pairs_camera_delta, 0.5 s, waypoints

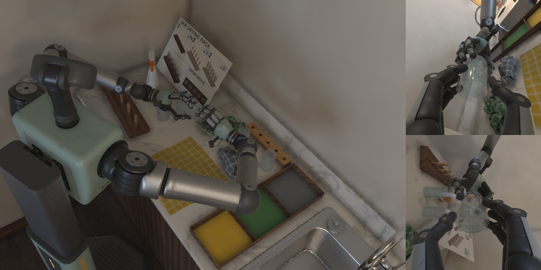R -4 -79 1620, -77 -55 32, 1 -51 -86, 58, tips 0 -41 145, 23 25 146, 0 35 146, -23 26 147. L -55 -107 1636, 92 35 -16, -26 87 42, 51, tips 0 35 145, 23 -19 147, 0 -33 147, -23 -28 146. Base. Camera 2320, 8 -64 -76

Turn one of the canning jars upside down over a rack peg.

R: position x=+0 y=+0 z=+0 grip=-19 thumb thumb_x=+0 thumb_y=+15 thumb_z=-2 index index_x=+0 index_y=-10 index_z=-2 middle middle_x=+0 middle_y=-8 middle_z=-1 ring ring_x=+0 ring_y=-10 ring_z=-2 | L: position x=+0 y=+0 z=+0 rotation rx=-0.1 ry=+0.1 rz=-0.1 grip=+4 thumb thumb_x=+0 thumb_y=+3 thumb_z=+0 index index_x=+0 index_y=-2 index_z=+0 middle middle_x=+0 middle_y=-2 middle_z=+0 ring ring_x=+0 ring_y=-3 ring_z=+0 | base forward=+0 left=+0 turn_left=+0.0
